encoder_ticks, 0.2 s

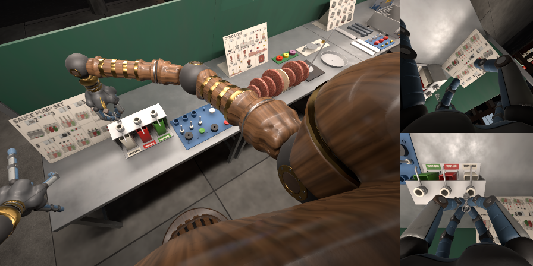R joints 5 69 -77 67 66 -93 12, 753 95 1089, -1 -1 -100, 68 73 -1, 17, tips 0 -18 179, 18 -1 179, 0 18 179, -18 0 178. L joints 100 77 -125 134 9 -46 -23, 570 440 1081, 75 2 -66, -3 100 0, 57, tips 0 39 179, 146 0 158, 0 -38 179, -145 0 158. Torso joints 543. Base. Camera 97 -28 1772, 45 -25 -86, -48 -88 0
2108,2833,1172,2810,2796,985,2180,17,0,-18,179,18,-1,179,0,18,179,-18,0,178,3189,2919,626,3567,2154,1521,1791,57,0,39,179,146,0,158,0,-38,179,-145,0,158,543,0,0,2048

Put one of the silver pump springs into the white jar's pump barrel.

2088,2829,1167,2786,2791,1006,2180,2,0,-13,175,8,0,175,1,9,174,-10,0,174,3188,2919,626,3568,2154,1520,1791,58,0,39,179,146,0,158,0,-39,179,-146,0,158,543,0,0,2048
